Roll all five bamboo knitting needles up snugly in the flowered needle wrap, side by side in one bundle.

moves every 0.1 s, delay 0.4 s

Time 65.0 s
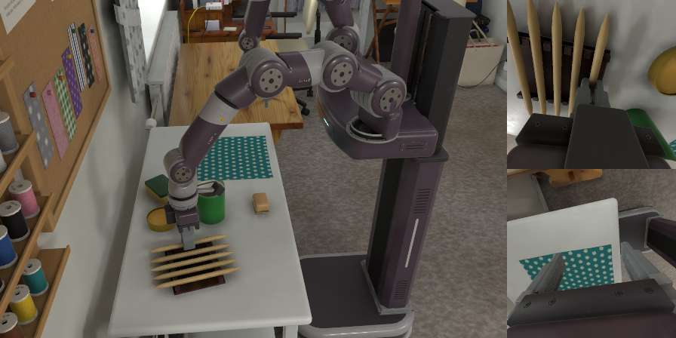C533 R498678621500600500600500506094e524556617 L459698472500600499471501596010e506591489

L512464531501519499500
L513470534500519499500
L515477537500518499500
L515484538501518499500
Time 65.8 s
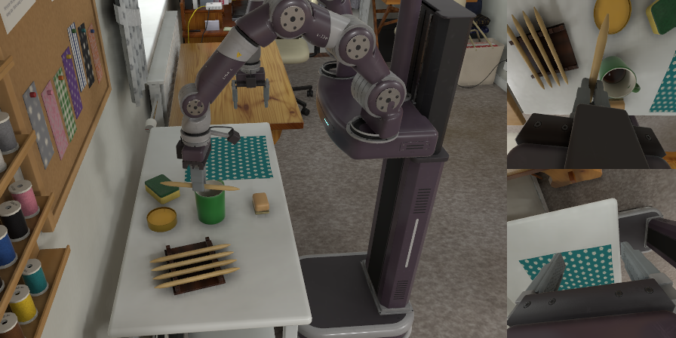C533 R498678621500600500600500506094e524556617 L468668493499600499516501599010e519564504

L518501547501518499500
L518503546501518499500
L517506545501519500500
L517510545501519500500
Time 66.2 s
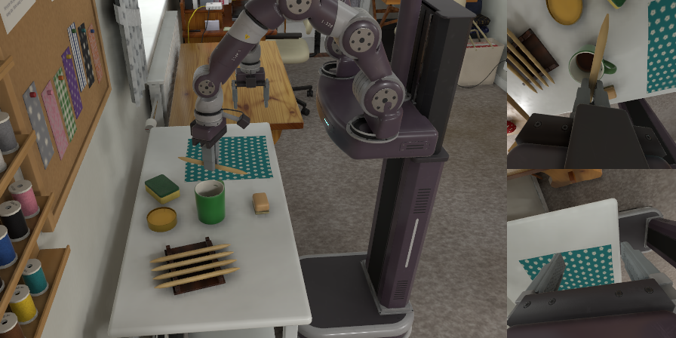C533 R498678621500600500600500506094e524556617 L474665511500600498543502590010e524558513

L517512544501518500500
L517515543501518500500
L517519542501519499500
L516521542501519499500
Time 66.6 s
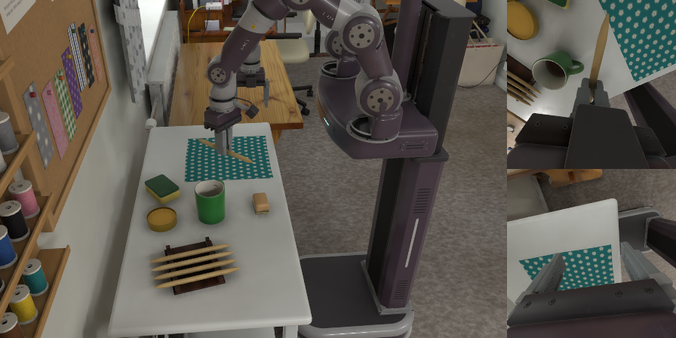C533 R498678621500600500600500506094e524556617 L482667530500600499566501575010e528556523

L515524541501519500500
L516525541501519500500
L516526541501518500500
L516526540501518500500
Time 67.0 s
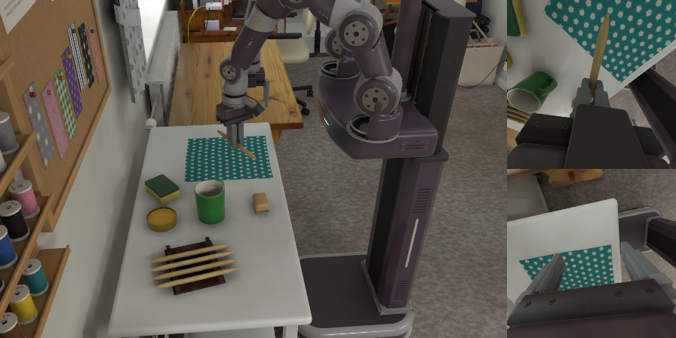C533 R498678621500600500600500506094e524556617 L489673548500600499584501555010e528559534

L516526540501519500500
L514526534501517500500
L509528522501511500500
L505525511501505500500
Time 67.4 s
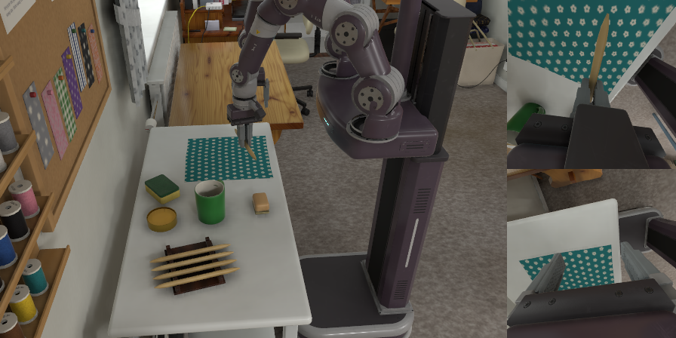C533 R498678621500600500600500506094e524556617 L496684565500600498595501530010e527567546

L502514504
hold
hold
L502499499
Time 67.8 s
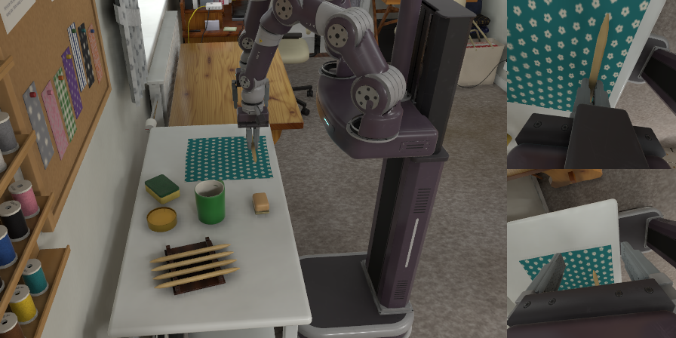C533 R498678622500600500600500506094e524556617 L501695579500600498600500507010e527577557

hold
L503501500
L505502502501500500500
L506501502
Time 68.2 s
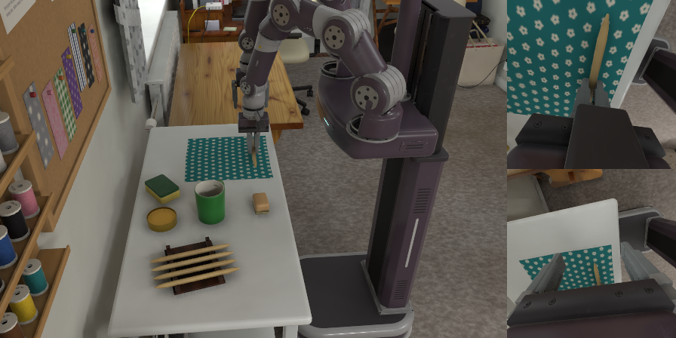C533 R498678621500600500600500506094e524556617 L501699580500600499600500506010e526580559

L506501502
L506502502
L504503501
L502503500
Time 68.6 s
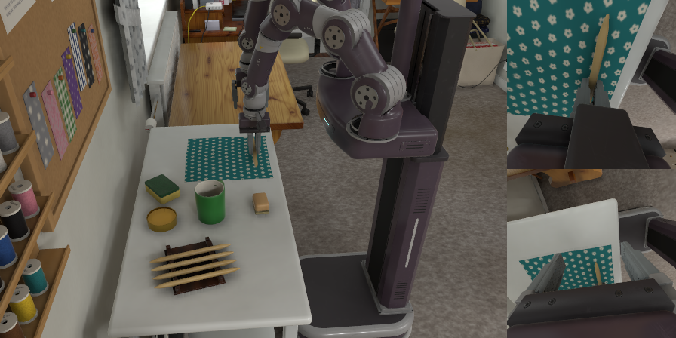C533 R498678622500600500600500506094e524556617 L502700581500600500600500506010e526580559

L501504500501501500500
L501504499
L501504499
L501504499
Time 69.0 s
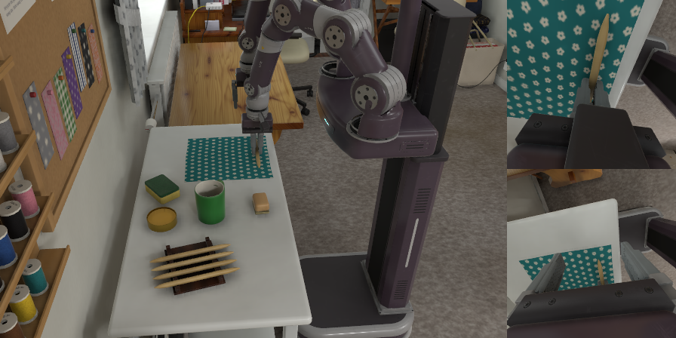C533 R498678622500600500600500506094e524556617 L504701582500600500600500506010e527581560

L501504500
L501499499
hold
hold
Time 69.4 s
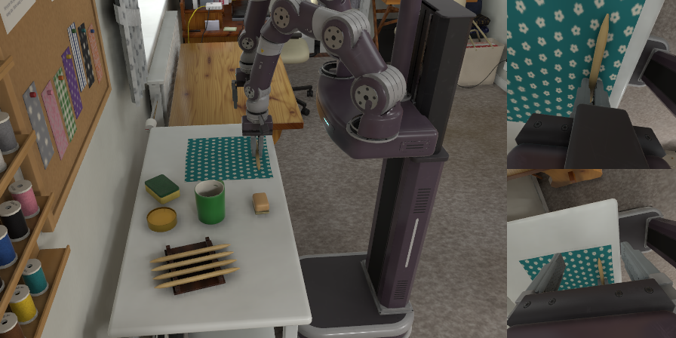C533 R498678621500600500600500506094e524556617 L504703582500600501600500505010e526582561

hold
hold
hold
L500499500500500500510
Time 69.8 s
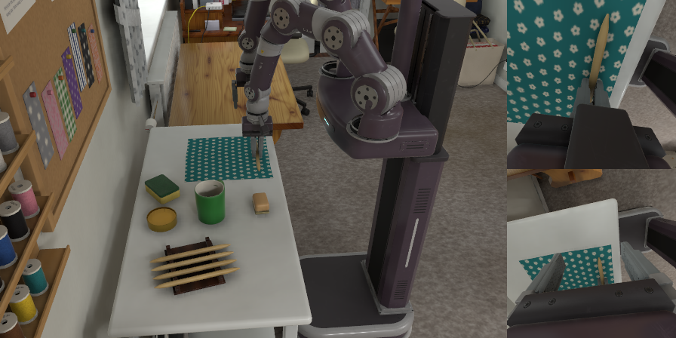C533 R498678622500600500600500506094e524556617 L504703582500600501600500505010e526583561

L500499500499499500505
L500497500
L500485498
L498473492500498501500
L494470478500491500500
L489473464500484500504
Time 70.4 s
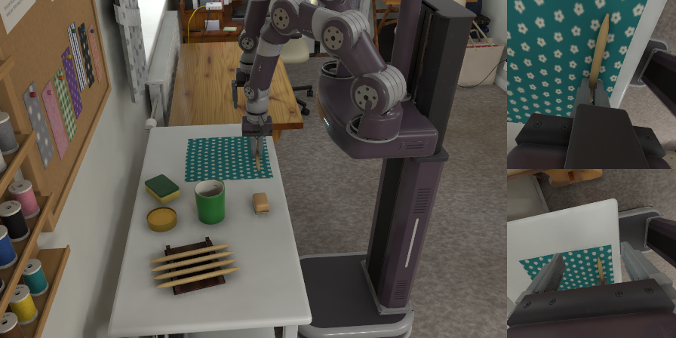C533 R498678621500600500600500506094e524556617 L504703582500600500600500506010e526583561

L487475457500481500500
L486475455499480500500
L486474455499480500500
L486475454499480500500
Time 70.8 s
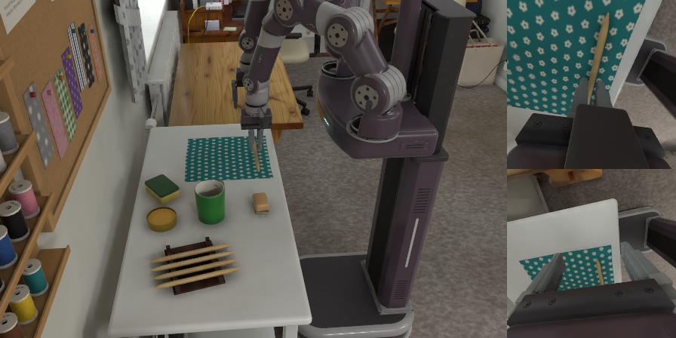C533 R498678622500600500600500506094e524556617 L503694578499600500599501512015e528575556

L486476454499480499500
L486478454499480499500
L486481453499481500500
L485483452499480500500
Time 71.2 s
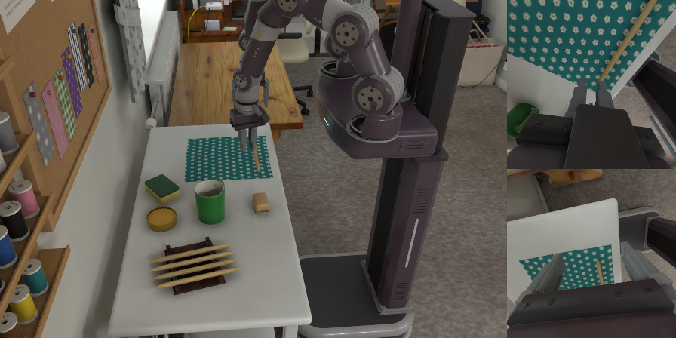C533 R498678621500600500600500506094e524556617 L496684560499600500592500540019e527565542

L485487452499480500500
L485489451499480500500
L484493450499480500500
L484496450499480500500
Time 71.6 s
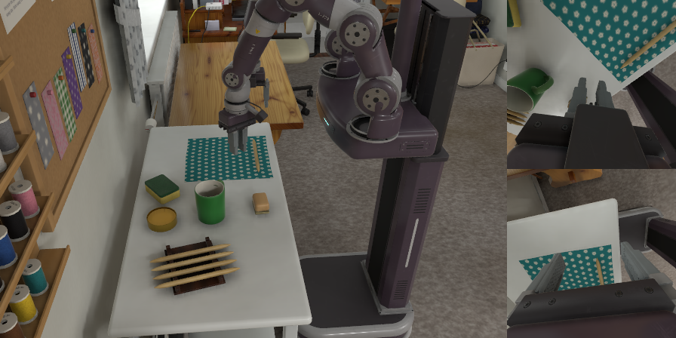C533 R498678621500600500600500506094e524556617 L489674541500600500577500564019e527559529

L484498450499481500500
L484498449499480501500
L485500451499480501500
L486502453499480500500
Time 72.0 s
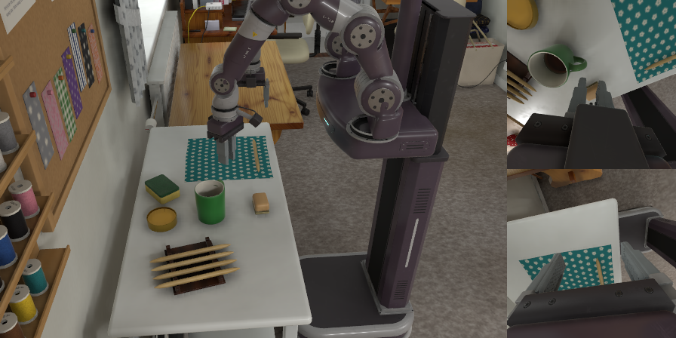C533 R498678621500600500600500506094e524556617 L483670524500600500558499581019e526558518

L486505456499481500500
L487509458499481501500
L486516457499480501500
L486523455499480500500
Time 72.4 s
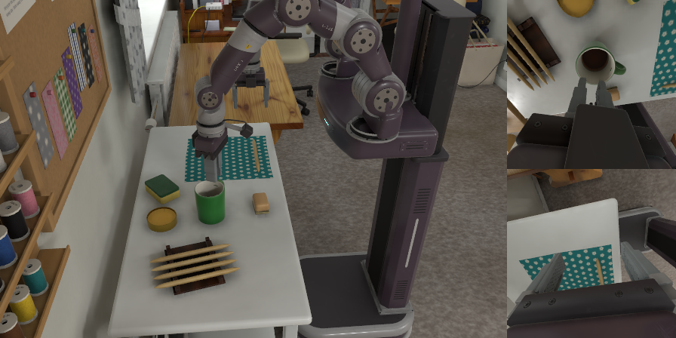C533 R498678621500600500600500506094e524556617 L474670500500600500529499596019e522561507

L487530457499481500500
L488535463499482501500
L492535474499485501500
L495531483499490501500
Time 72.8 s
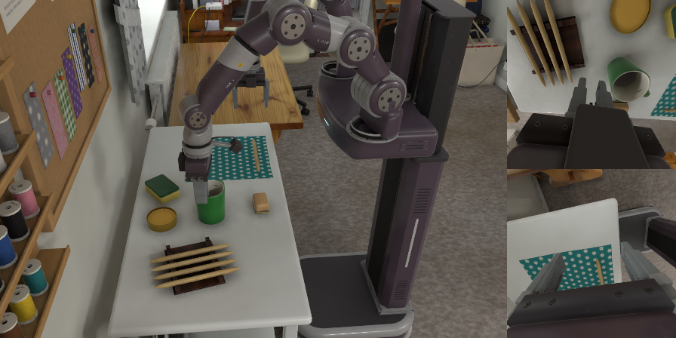C533 R498678621500600500600500506094e524556617 L468674483501600500501500600019e517569497

L498518492499495501500
L500506497
hold
hold
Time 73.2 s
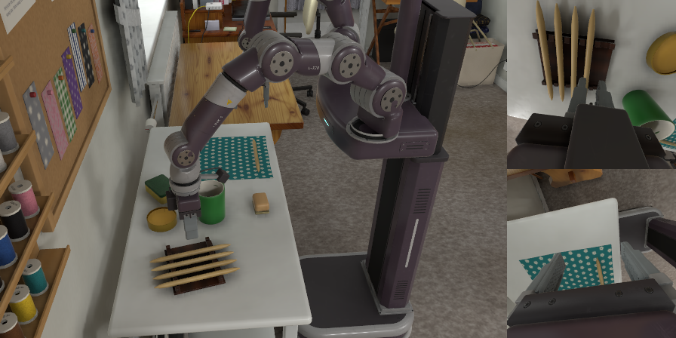C533 R498678621500600500600500506094e524556617 L462688467502600500475500597019e510584487

L501507501500500501500
L501515501
L501517501500500501500
L500514501
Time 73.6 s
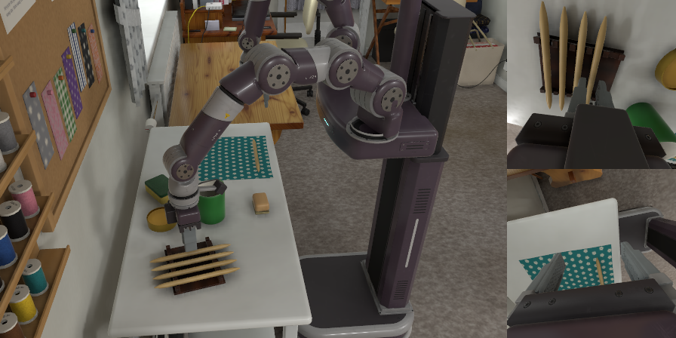C533 R498678621500600500600500506094e524556617 L461693465501600500471500596019e509589486

L500509500
L501504500
hold
hold
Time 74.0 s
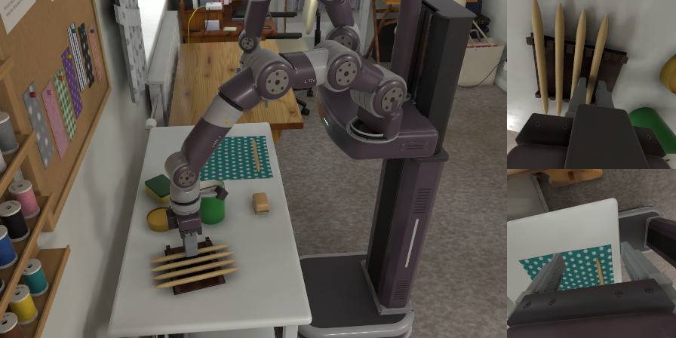C533 R498678621500600500600500506094e524556617 L462697465500600500471500596019e508592485

hold
L500499501500500500480
hold
L501499500
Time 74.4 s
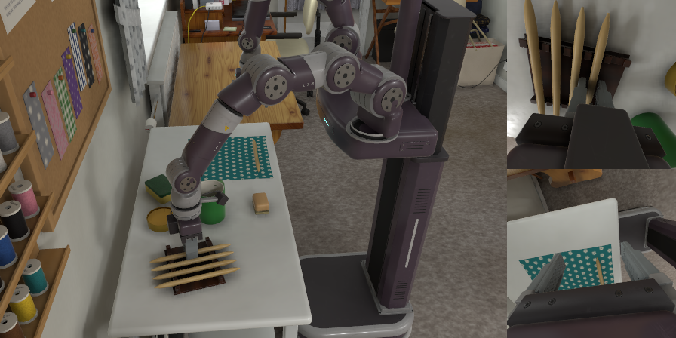C533 R498678621500600500600500506094e524556617 L462701465500600500471500596019e508594485

hold
hold
L501498501
L501491501
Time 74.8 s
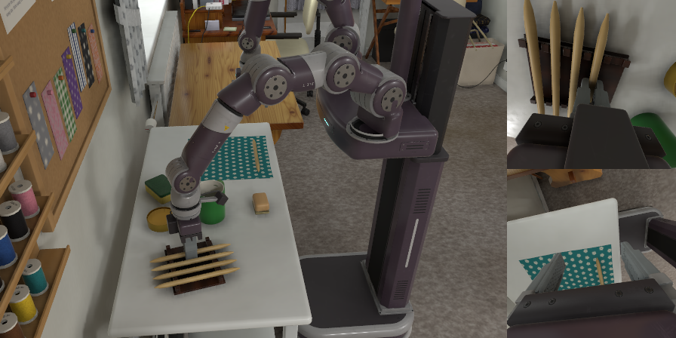C533 R498678621500600500600500506094e524556617 L461701465500600500471500596010e508594485

L501479502
L503469508500504500500
L506463517500511500500
L508462524500515500500
L510461529500517499500
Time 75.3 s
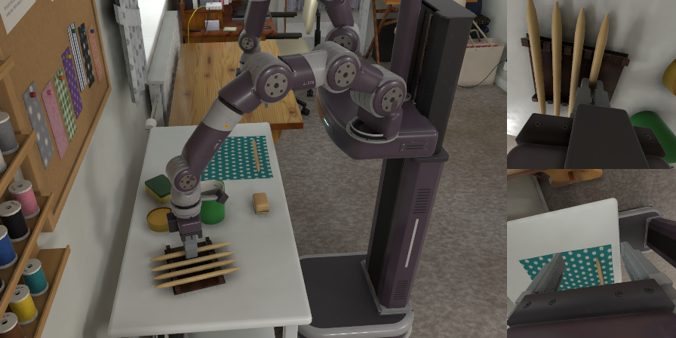C533 R498678621500600500600500506094e524556617 L461700465500600500471500596010e508593485

L511464534501518499500
L512470539501519499500
L513478541500519499500
L513484539500518499500
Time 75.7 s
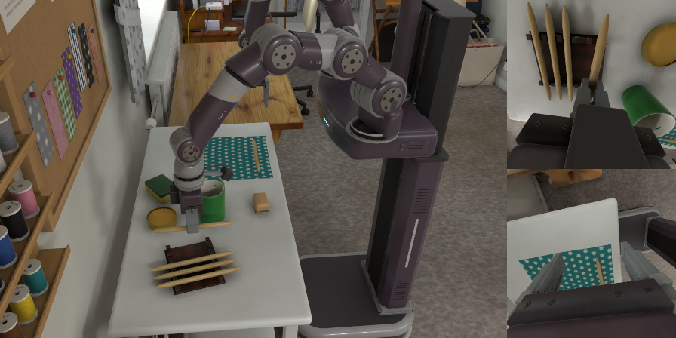C533 R498678621500600500600500506094e524556617 L463685471498600499484500599010e512580490

L512490539501518499500
L512494542501519499500
L514496545501519500500
L514498547501518500500
